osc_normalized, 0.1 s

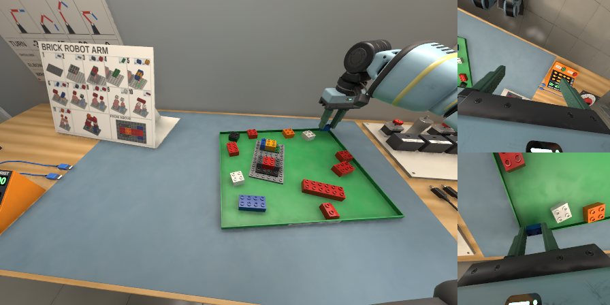R 658 -396 50, 1 0 -100, 3 100 0, 30. L 334 349 319, 0 0 -100, 0 100 0, 110. Base. Head -5 45. Camera 244 -8 363, 70 -6 -71, -9 -100 0

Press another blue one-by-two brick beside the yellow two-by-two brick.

[-0.055, 0.130, 0.011, 0.002, 0.011, 0.210, 0.99, 0.000, 0.000, 0.000, 0.000, 0.000, 0.000, -1.00, 0.000, 0.000, 0.000, 0.000, 0.000]
